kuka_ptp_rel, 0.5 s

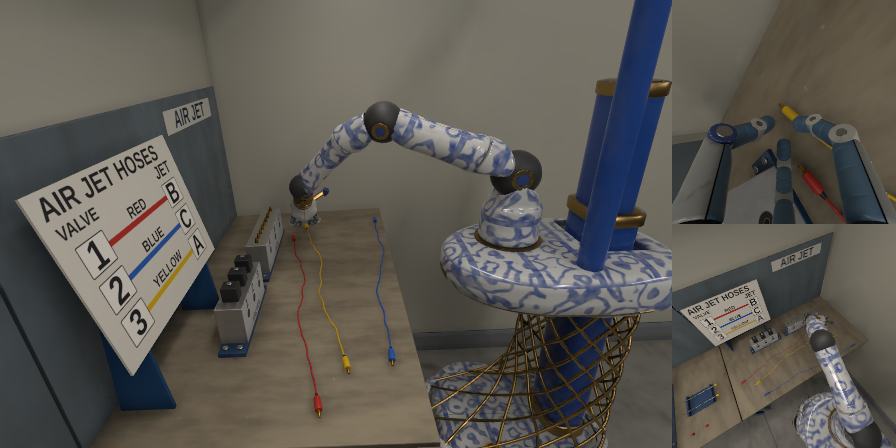R joints 4 61 -22 76 -43 35 -77, 624 -341 50, 11 -70 -70, -11 70 -71, 24, tips 0 -20 147, 17 10 146, -17 10 146. Torso joints 508. Base. Camera 448 884 572, 5 -91 -41, -100 -3 -6

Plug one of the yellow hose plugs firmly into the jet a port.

PTP_REL {A1 1.65, A2 5.36, A3 -1.47, A4 -1.84, A5 -2.00, A6 -5.67, A7 1.60}
GRIP(24.0)
